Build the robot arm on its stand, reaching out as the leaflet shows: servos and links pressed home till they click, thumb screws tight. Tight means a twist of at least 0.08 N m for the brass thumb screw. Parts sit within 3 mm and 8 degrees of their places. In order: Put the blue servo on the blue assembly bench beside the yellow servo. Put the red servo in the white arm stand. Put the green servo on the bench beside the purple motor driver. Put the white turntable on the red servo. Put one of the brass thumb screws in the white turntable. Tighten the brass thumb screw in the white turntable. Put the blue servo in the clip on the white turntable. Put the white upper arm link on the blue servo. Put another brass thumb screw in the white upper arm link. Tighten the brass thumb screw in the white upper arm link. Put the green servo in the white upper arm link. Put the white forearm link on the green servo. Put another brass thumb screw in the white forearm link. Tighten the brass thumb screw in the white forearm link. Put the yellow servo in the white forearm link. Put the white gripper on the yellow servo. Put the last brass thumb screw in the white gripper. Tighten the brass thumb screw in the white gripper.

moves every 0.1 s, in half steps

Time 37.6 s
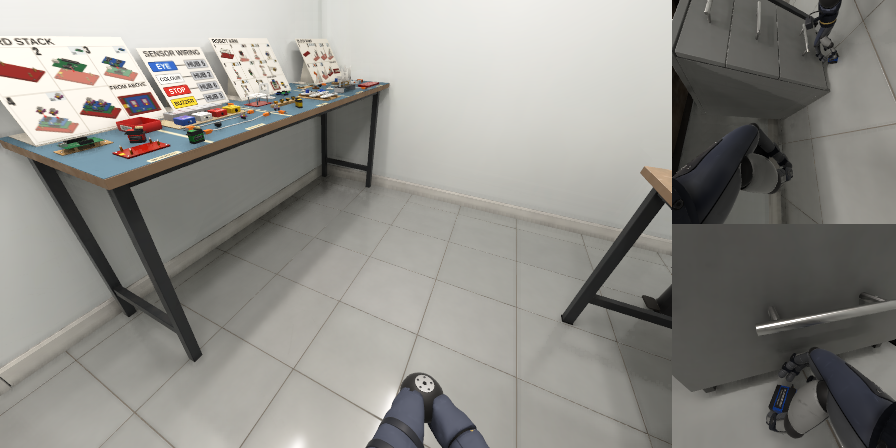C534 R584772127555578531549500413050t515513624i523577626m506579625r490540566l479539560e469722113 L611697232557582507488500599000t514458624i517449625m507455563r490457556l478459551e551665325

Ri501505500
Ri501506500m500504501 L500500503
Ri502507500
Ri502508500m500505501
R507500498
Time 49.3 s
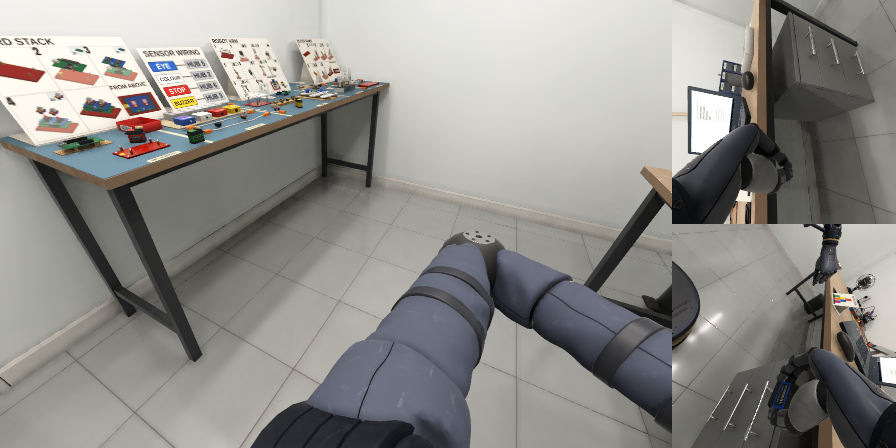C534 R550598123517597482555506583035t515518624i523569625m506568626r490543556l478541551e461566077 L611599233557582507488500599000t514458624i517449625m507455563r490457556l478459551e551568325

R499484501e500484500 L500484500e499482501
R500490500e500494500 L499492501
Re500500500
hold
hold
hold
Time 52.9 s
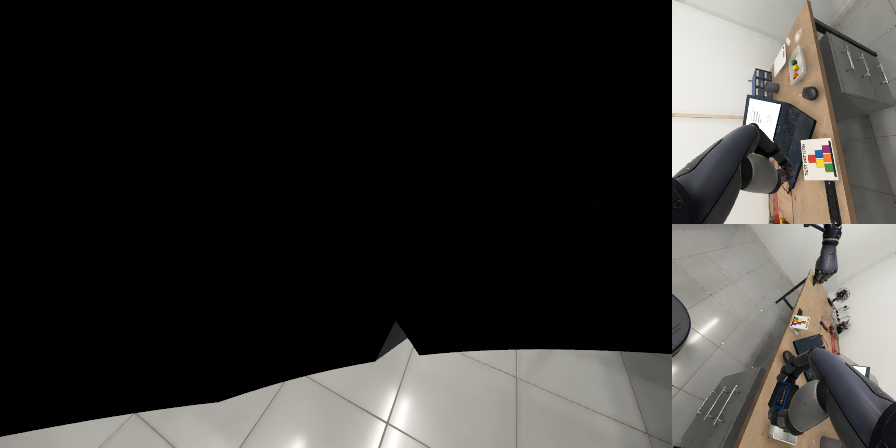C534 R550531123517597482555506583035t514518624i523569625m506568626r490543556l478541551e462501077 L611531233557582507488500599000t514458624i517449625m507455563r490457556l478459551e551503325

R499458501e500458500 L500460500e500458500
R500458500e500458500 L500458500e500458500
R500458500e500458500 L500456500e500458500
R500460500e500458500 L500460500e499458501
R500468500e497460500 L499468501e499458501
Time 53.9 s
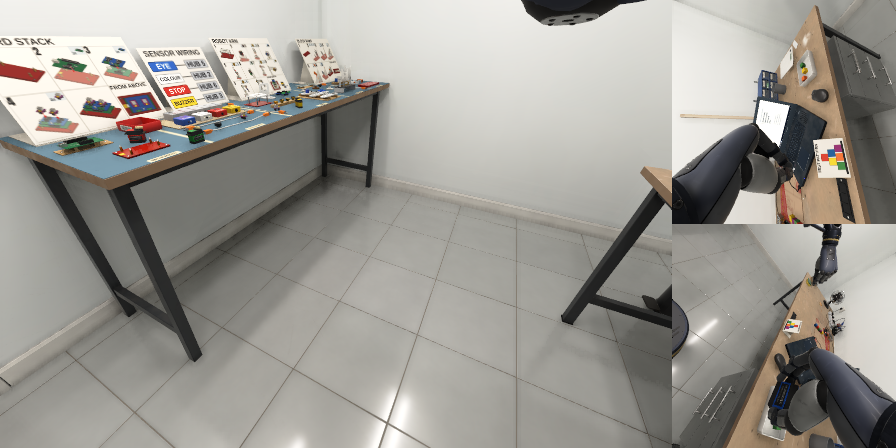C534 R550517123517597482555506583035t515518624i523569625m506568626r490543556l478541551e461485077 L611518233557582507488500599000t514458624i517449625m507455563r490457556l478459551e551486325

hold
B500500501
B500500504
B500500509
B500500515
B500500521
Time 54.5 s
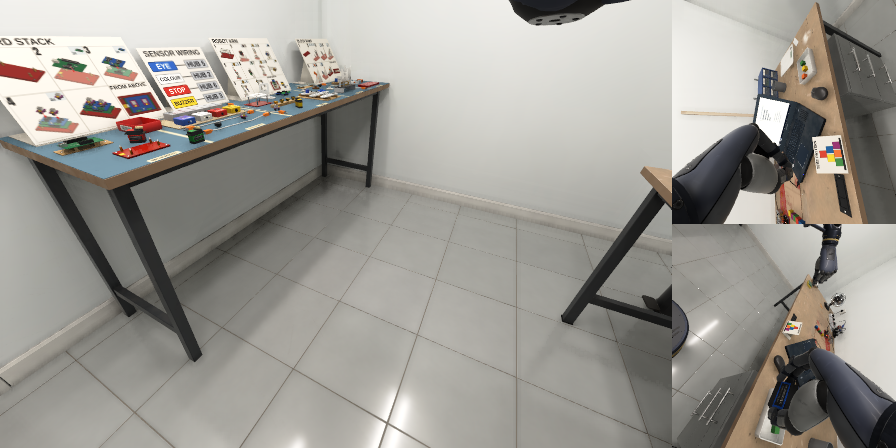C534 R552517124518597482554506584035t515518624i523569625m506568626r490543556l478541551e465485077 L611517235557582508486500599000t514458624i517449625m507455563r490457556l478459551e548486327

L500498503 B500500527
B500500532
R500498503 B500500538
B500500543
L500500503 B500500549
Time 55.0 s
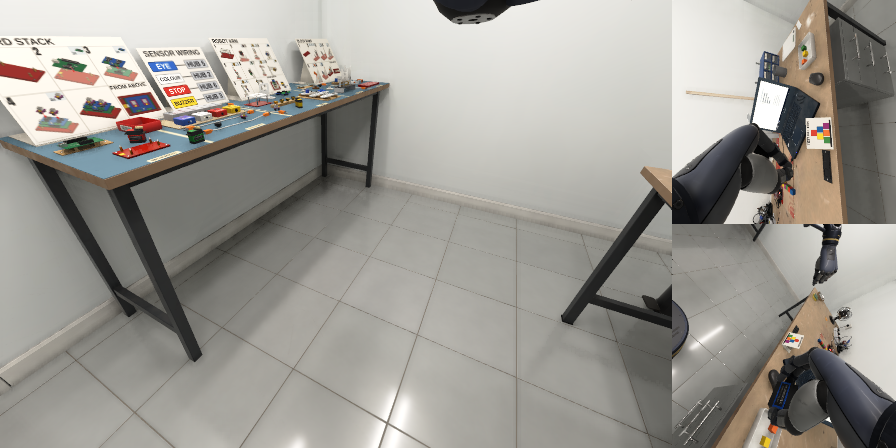C534 R562517136520597484543506590035t515518624i523569625m506568626r490543556l478541551e483485078 L607517253555582515474500597000t514458624i517449625m507455563r490457556l478459551e532486338

B500500553
B500500558
B500500562
B500500566
L499500501 B500500569
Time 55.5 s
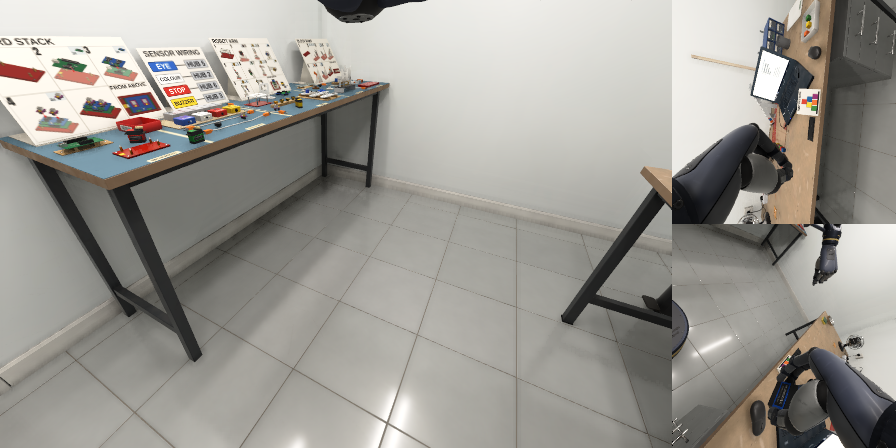C534 R579517164523597490520506598035t515518624i523569625m506568626r490543556l478541551e514485087 L594517288550582528451500587000t514458624i517449625m507455563r490457556l478459551e502486351

B500500572
B500500575
B500500578
R499500501 B500500580
B500500582
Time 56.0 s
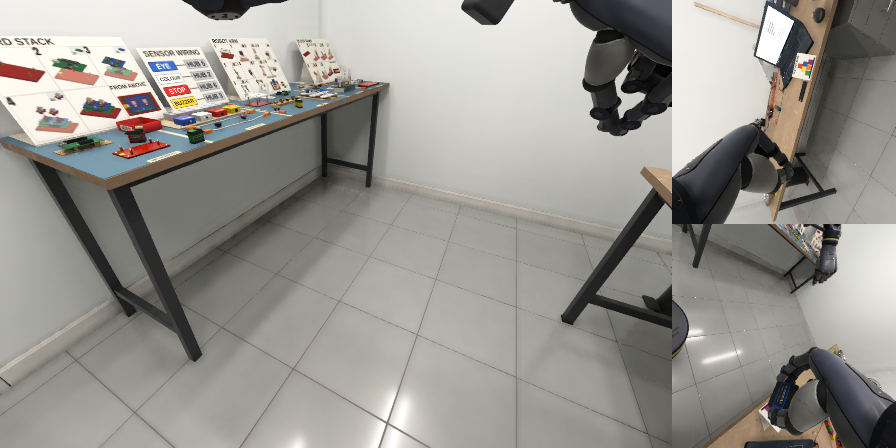C534 R589517200525597497490506599035t515518624i523569625m506568626r490543556l478541551e550485108 L567517324540582541428500569000t514458624i517449625m507455563r490457556l478459551e461485357

B500500583
R500498500 B500500583
B500500583
B500500583
B500500583
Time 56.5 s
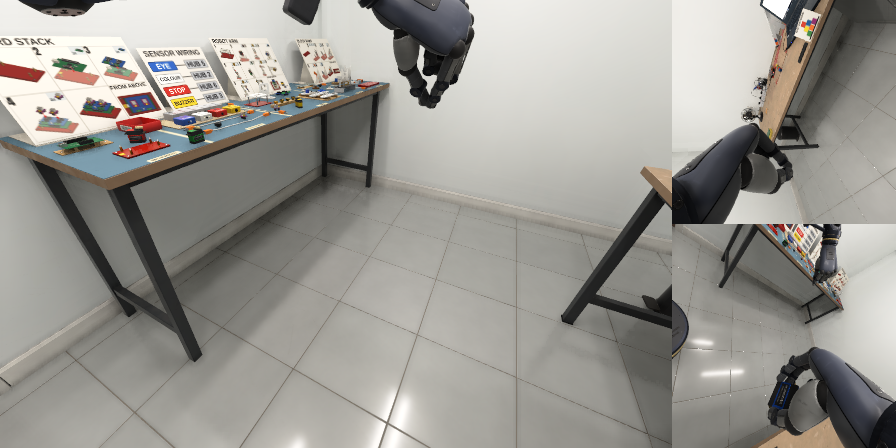C534 R588517241525597505459506591035t515518624i523569625m506568626r490543556l478541551e580485142 L527517352525582552410500543000t514458624i517449625m507455563r490457556l478459551e417485349

B500500582
B500500580
B500500578
B500500576
B500500573
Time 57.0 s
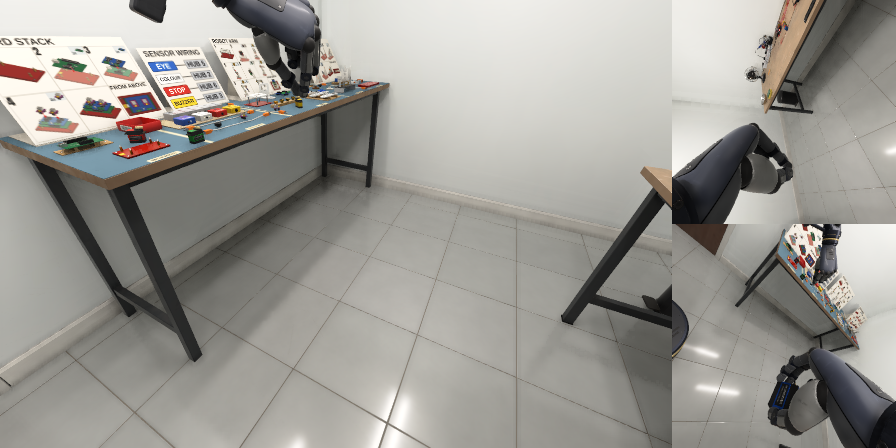C534 R574517279522597512434506574035t515518624i523569625m506568626r490543556l478541551e597485181 L483517365508582557401500513000t514458624i517449625m507455563r490457556l478459551e378485329

B500500570
B500500566
B500500562
B500500558
B500500553
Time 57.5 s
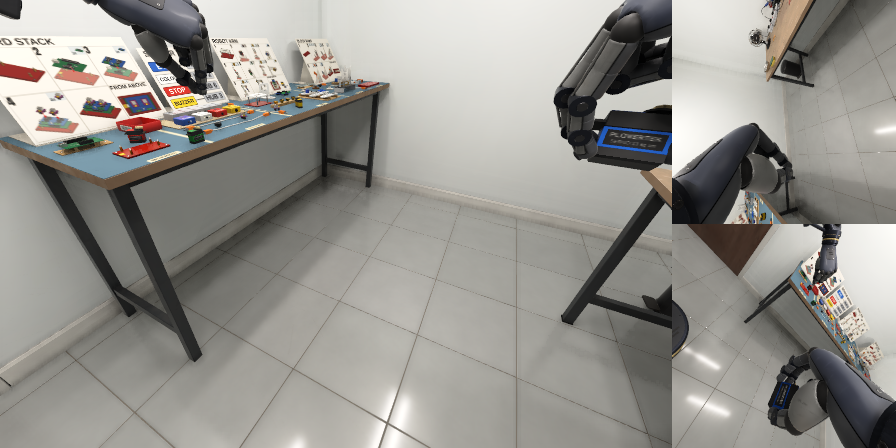C534 R555517305518597517417506556035t515518624i523569625m506568626r490543556l478541551e601485216 L445517366493582557401500488000t514458624i517449625m507455563r490457556l478459551e353485305

B500500548
R501500499 B500500543
B500500538
L503498500 B500500533
B500500527
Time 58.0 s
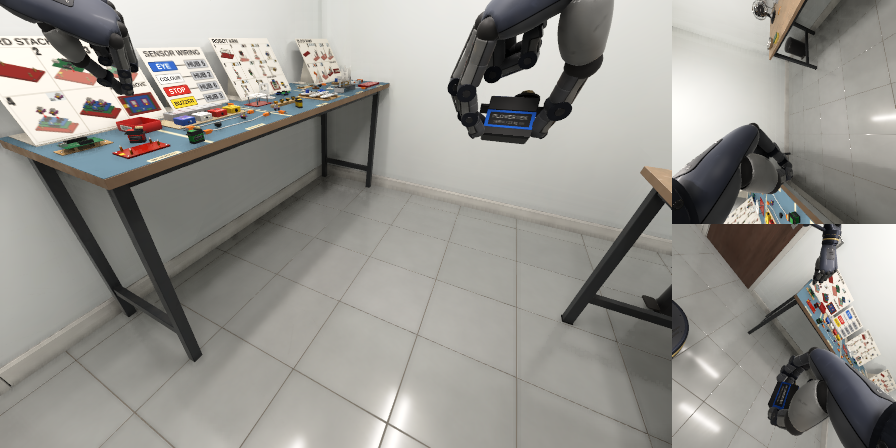C534 R541517317516597520410506543035t515518624i523569625m506568626r490543556l478541551e600485238 L423517362485582555404500473000t514458624i517449625m507455563r490457556l478459551e340486286

R501500499 B500500521
B500500515
R503498497 L503500500 B500500509
B501500503
B506500500
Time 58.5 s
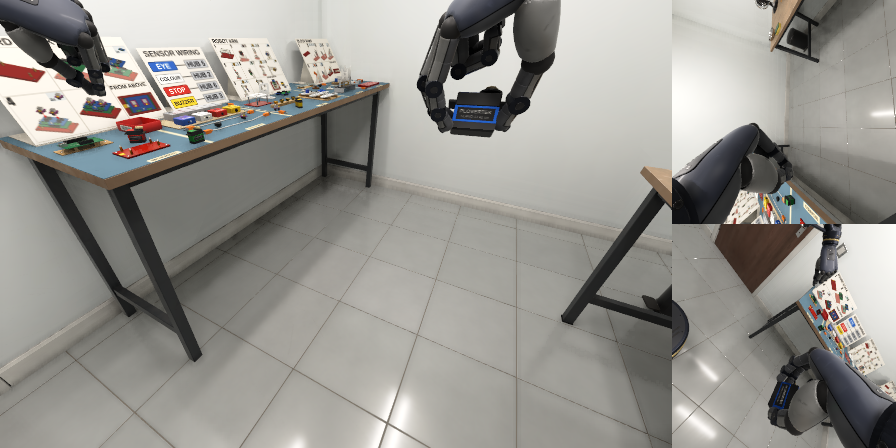C534 R535517322514597521407506537035t515518624i523569625m506568626r490543556l478541551e598485245 L414517359482582554405500467000t514458624i517449625m507455563r490457556l478459551e337486281

B516500499
B526500500
B536500500
B545500500
B552500500
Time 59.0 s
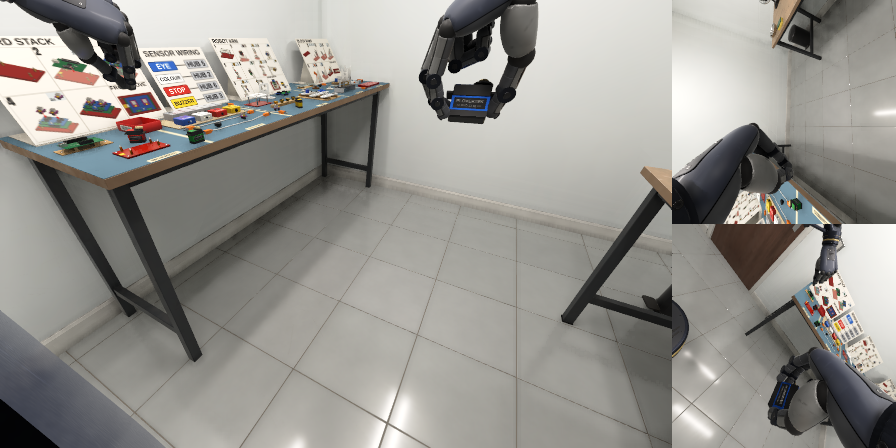C534 R538517335515597521407506537035t515518624i523569625m506568626r490543556l478541551e603485261 L418517372481582554405500467000t514458624i517449625m507455563r490457556l478459551e341486296

B558500500
B562500500
B564500500
B565500500
B565500500
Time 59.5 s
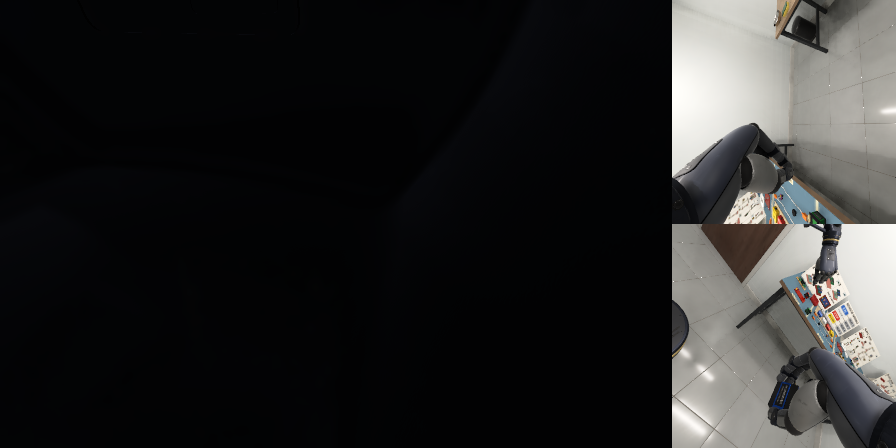C534 R548517371514597521407506537035t515518624i523569625m506568626r490543556l478541551e612485294 L428517408481582554406500467000t514458624i517449625m507455563r490457556l478459551e350486329

B562500501
B558500501
B552500500
B544500500
R498498496 B535500500
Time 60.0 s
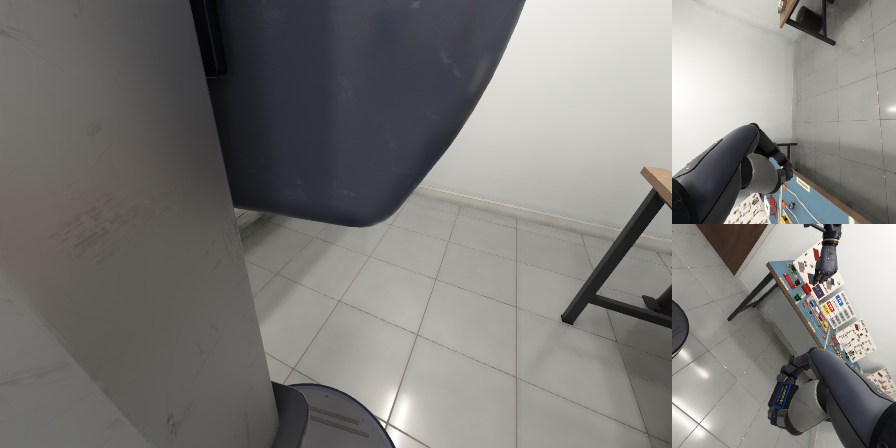C534 R556517401514597520407506537035t515518624i523569625m506568626r490543556l478541551e619485324 L435518438481582554406500467000t514458624i517449625m507455563r490457556l478459551e358486359

B526500500
B516500500
hold
hold
Li503515494 B500500500
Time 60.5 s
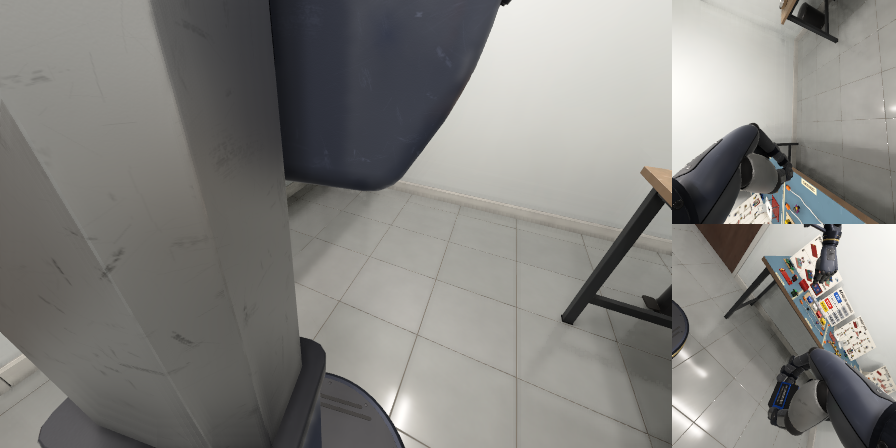C534 R557517408514597520407506537035t515518624i523569625m506568626r490543556l478541551e621485331 L437517445481582554406500467000t514458624i517449625m507455563r490457556l478459551e360486366

Lt503484494i502512496m500500501
Lt501500500i500496501m499503513r500500501
Lt500524504i500475503m498492543r500502502l500500501
Lt497547501i502456501m499464558r500504504
Lt501545500i504457499m500439548r500502508l501503505
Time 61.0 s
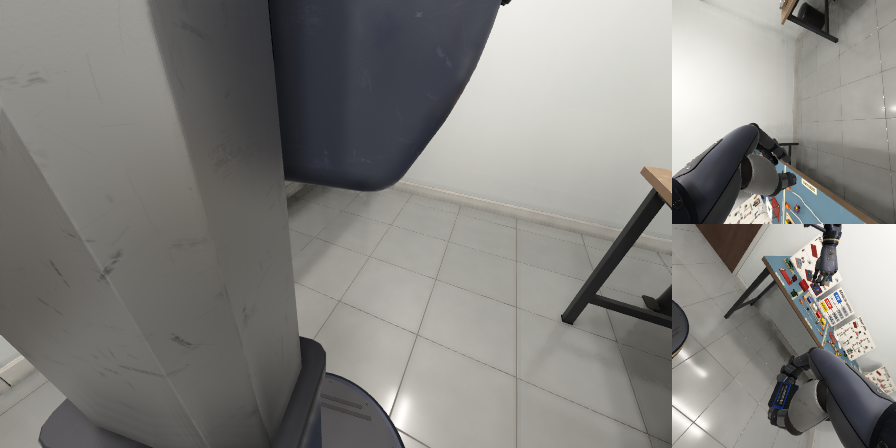C534 R558517408514597521407506537035t515518624i523569625m506568626r490543556l478541551e621485331 L437517445481582554406500467023t514476627i518426629m505450603r490459558l478459552e360486366

Lt502532497i505474497m501451522r500501507l501502505
Lt502518496i505485496r500500505l500501504
Lm501487499l500500502
Lr500500502l500500502
hold
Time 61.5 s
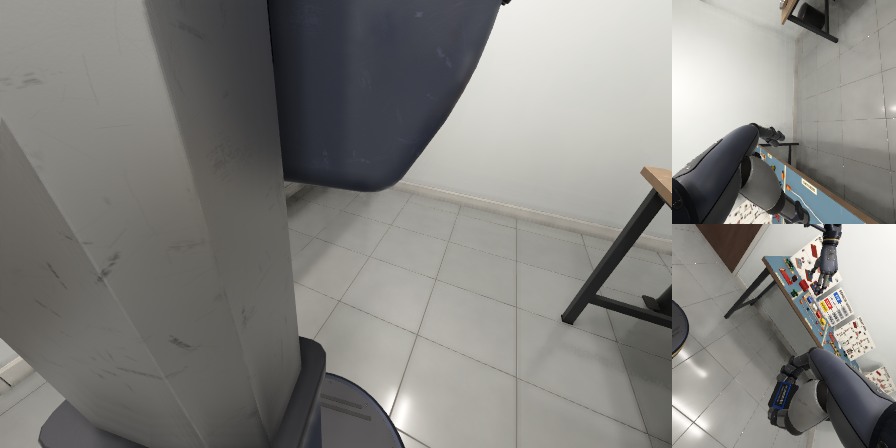C534 R557517408514597521407506537035t515518624i523569625m506568626r490543556l478541551e621485331 L437517445481582554406500467096t515511623i524395624m506398626r490460565l478461557e360486366

Lt500498501i500501501m500501500l501500502
L480502504498492496500t500485502i500513501m500510500
L451508510495478490500t500483501i500516501m500512500
L423512514492464485500m500512500l500500501
L406512517489454482500t500491500i500511500m500512500
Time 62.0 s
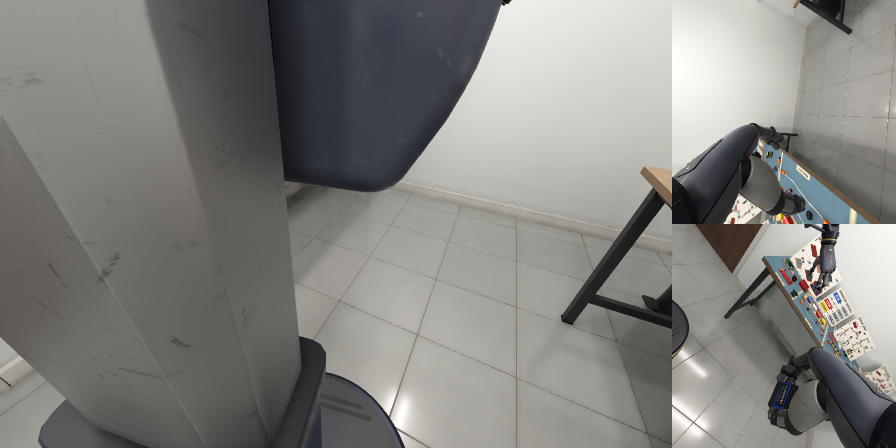C534 R557517408514597521407506537035t515518624i523569625m506568626r490543556l478541551e621485331 L427519447479585548412505452074t515496624i524410625m506405625r490460566l479461559e357476360

L398514521489450479500t500487500i500512500m500512500
L398518524489450479500t500486500i500512500m500512500
L396522522489450479500t500489500i500511500m500512500
L395526521489448479500t500497500i500505500m500510500
L392530521491450481500t500498500i500504500m500505500
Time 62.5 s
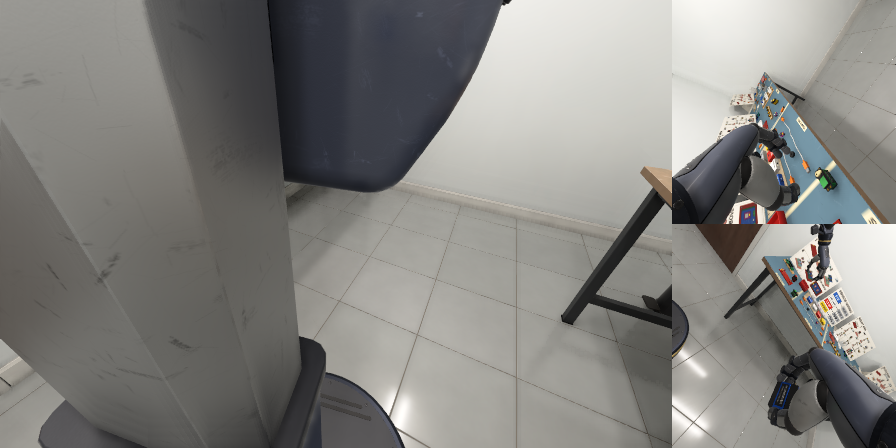C534 R558517408514597521407506537035t515518624i523569625m506568626r490543556l478541551e621485331 L399525452479594527447512416042t515482625i524425625m506424625r490460566l479461560e356461353

L394534522489450482500t500502500i500501500m500501500
L398540521489450482500t500495499i500504499m500502499r500500499l500500499
L402546519489452482500t500498500i500501500m500502500r500500499l501500500
L402550519489452482500t501493499i500503499m500503499l500500499
L400552518489454482500t500500501i500499500m500500501l500500501
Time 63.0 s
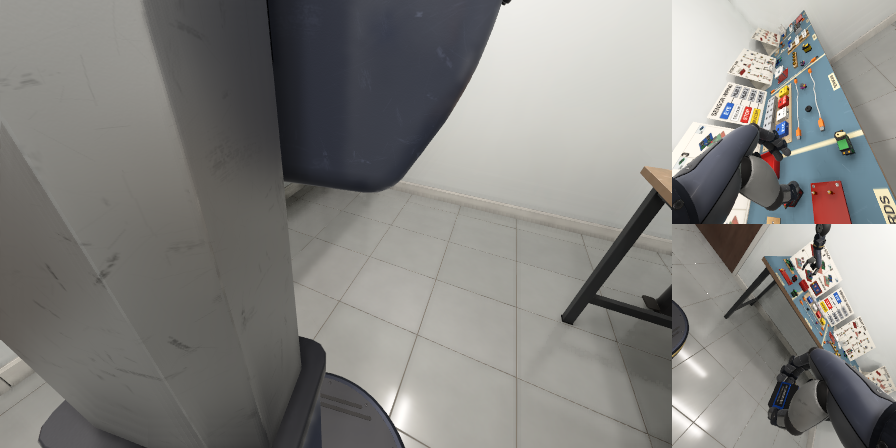C534 R557517408514597521407506537035t515518624i523569625m506568626r490543556l478541551e621485331 L370537457489599509494508401036t515479624i524428625m506427625r490460566l479461559e356466355

L405552516491456483500t500501500i500499500r500500501
L414548517492460485500
L440546513495472490500
L466542507498486496500
L486530504499494499500
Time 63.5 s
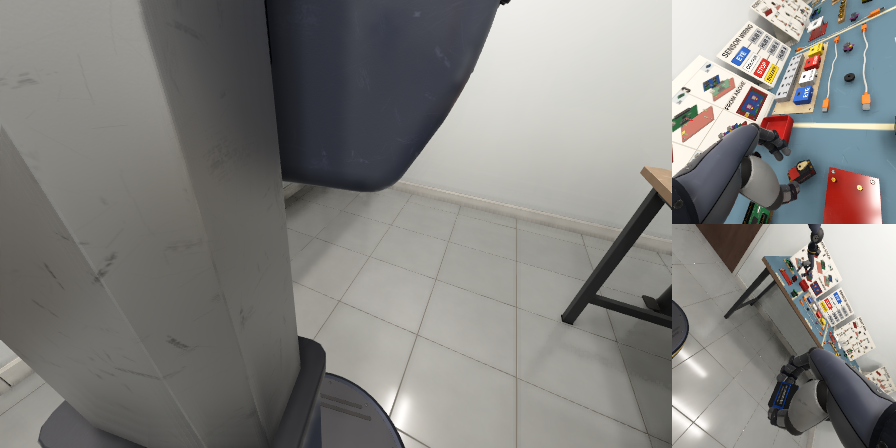C534 R557517408514597521407506537035t515518624i523569625m506568626r490543556l478541551e621485331 L351549460500600501524501403038t515480624i524427625m506427626r490460566l479461560e357478360

hold
hold
L500500500
Rt501517497i499491498m500493498 L500500500
hold
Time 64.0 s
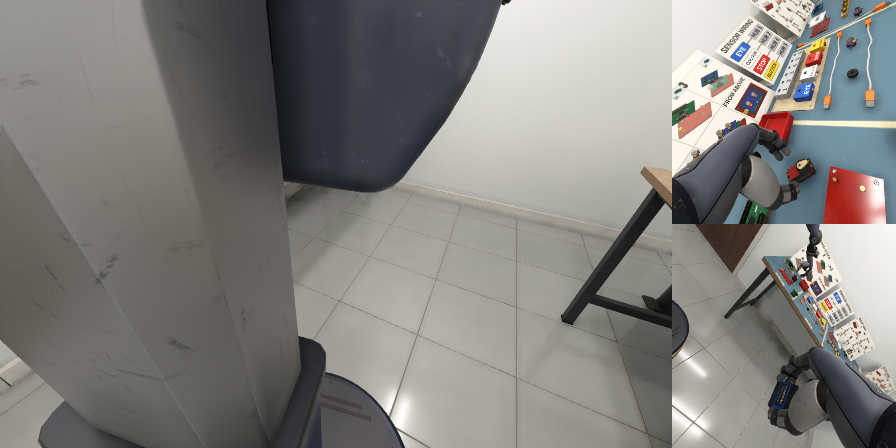C534 R557517408514597521407506537035t515518624i523569625m507568626r490543556l478541551e621485331 L350552461500600500526500403038t515480624i524427625m506427626r490460567l479461560e357479360

hold
L501508501500498500500
L502518504m500502499
L500526506t500497500r500500499l500500499
L499528504t501491499i499503500m500505499r500500498l500500498
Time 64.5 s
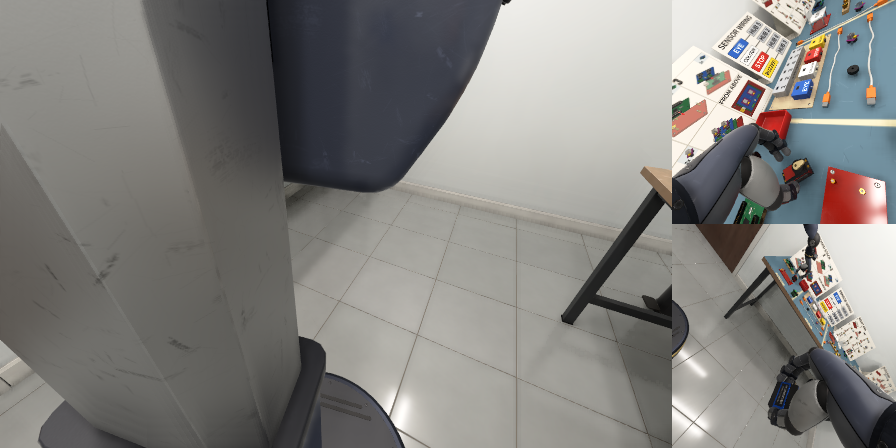C534 R557517408514597521407506537035t515518624i523569625m507568626r490543556l478541551e621485331 L350556462500600500526500404036t515478624i524427625m506428625r490460566l478461560e357482362

L500528503t500497500i500501500m500501500r500500499l500500499
L499524501t501491498i500505499m500505499r500500498l501500498
L499516499t499498501i500504501m500504501r500500501l501500501
Li500503501
L499502499t499500501i500503501m500503501
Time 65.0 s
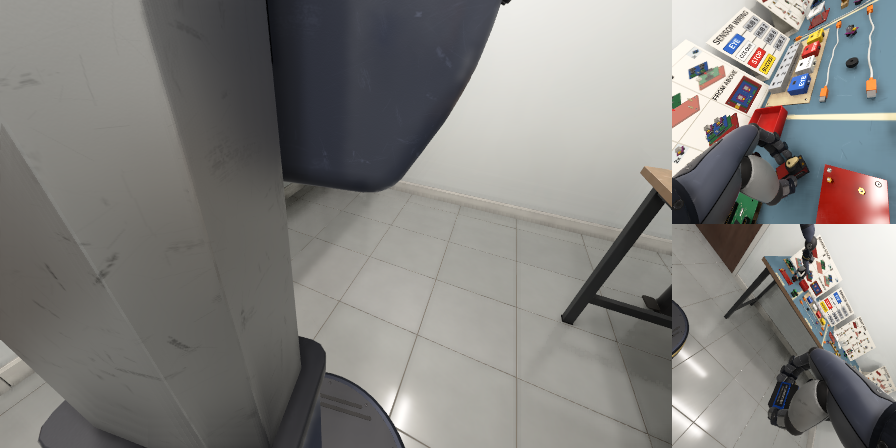C534 R557517408514597521407506537035t515518624i523569625m507568626r490543556l478541551e621485331 L350561462500600500526500404024t515472624i523432626m506434626r490460566l479461559e358485363

Lt500496500i500506500m500505500
Lt500495500i500507500m500506500
Li500506500m500506500
Lt500499500i500502500m500501500
Lt501491497i499504498m500504497r500500499l500500499
Lt502483494i499507497m500507496r500500497l500500497
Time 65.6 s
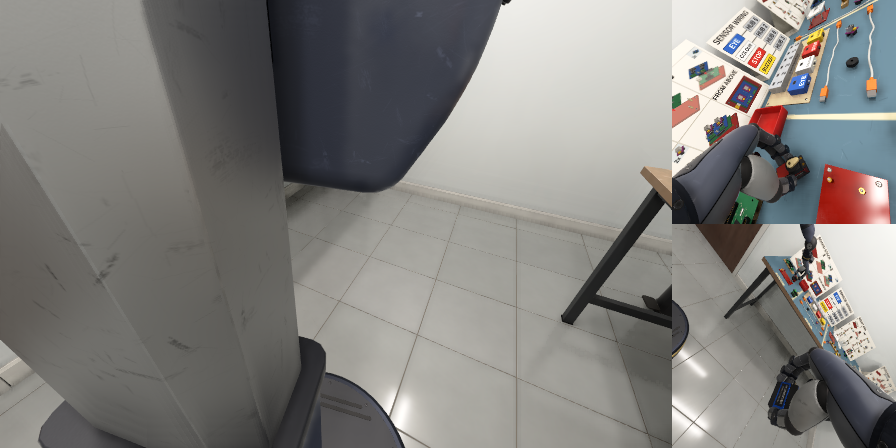C534 R557517408514597521407506537035t515518624i523569625m507568626r490543556l478541551e621485331 L350561462500600500526500404017t515470625i524438626m506438626r490460566l479461559e358485363

L500492500t502479492i499510496m499510495
L501478501t502480493r500500497
L503460500r500500497l501499498
L503448500i498510497m500510496l501499498
L513438498r500500497l501499498
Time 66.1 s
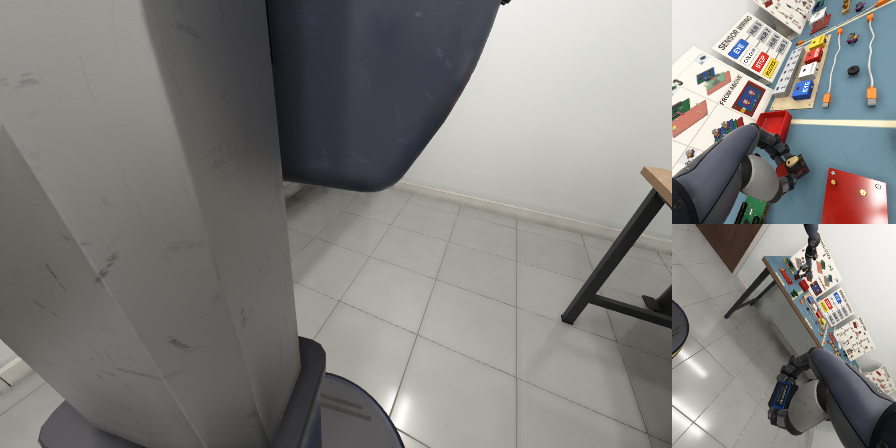C534 R557517408514597521407506537035t515518624i523569625m507568626r490543556l478541551e621485331 L350553462500600500526500404015t515468624i524438625m506438625r490460561l479460555e357481361

L532432497500504500500r500500497l500500498
L558440493500508500500
L583458486500512500500r500499497l500500498
L598472484500514500500
L605480485500514500500
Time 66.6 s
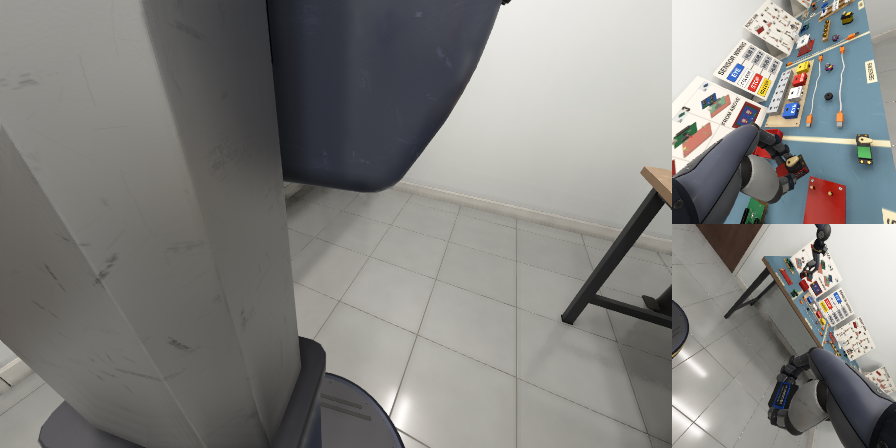C534 R557517408514597521407506537035t515518624i523569625m507568626r490543556l478541551e621485331 L368540459499600501518501402015t515468624i524438625m507438625r491459558l479460553e356473358

L605486485499514499500r499499499l500499499
L603486485499516499500
L603486485500516500500
L605488485500514500500r500499499l500499499
L608486485499514499500
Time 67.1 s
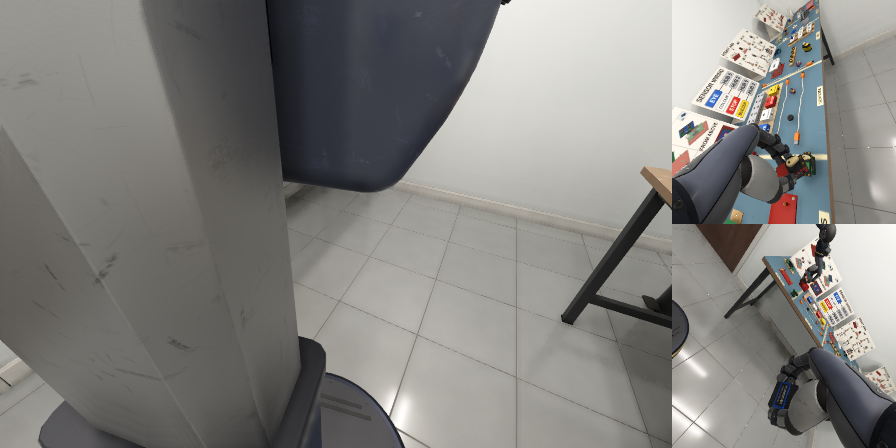C534 R557517408514597521407506537035t515518624i523569625m507568626r490543556l478541551e621485331 L398536455499600501504501400015t515468624i524438625m507438625r490458557l478459552e357479361

L607484486499516499500
L606484488500516500500e523550540
L603486488500514500500e531552547
L603486488499514499500
L604488486499516499500
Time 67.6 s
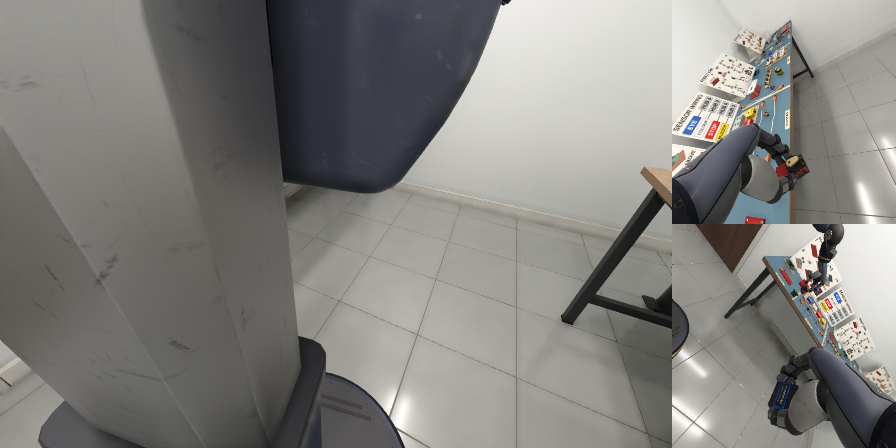C534 R557517408514597521407506537035t515518624i523569625m507568626r490543556l478541551e621485331 L427532451500600500490500400015t515468624i524438625m507438625r490458556l478458551e365495373

L601488486500516500500
L594486485500514500500
L586486486501512499500
L575490489501510499500
L562492491500508500500
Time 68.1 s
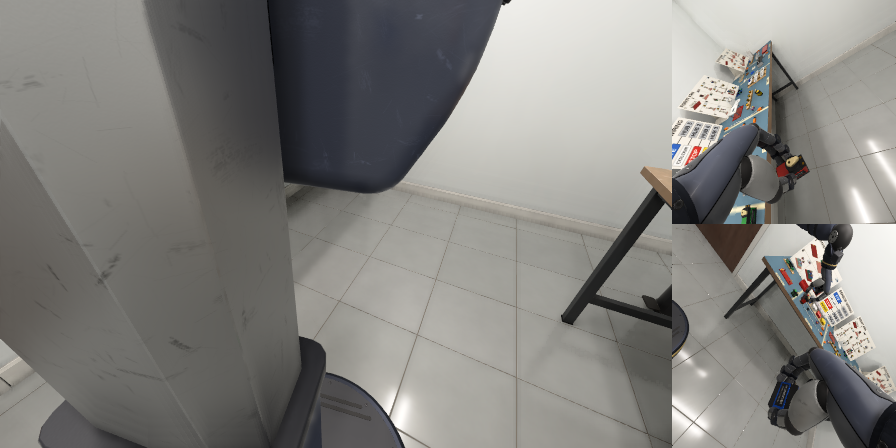C534 R557517408514597521407506537035t515518624i523569625m507568626r490543556l478541551e621485331 L452528448500600501478501403015t515468624i524438625m507438625r490458556l478458551e379505387

L549494493500506500500
L531496496499504499500
L511498497
hold
hold
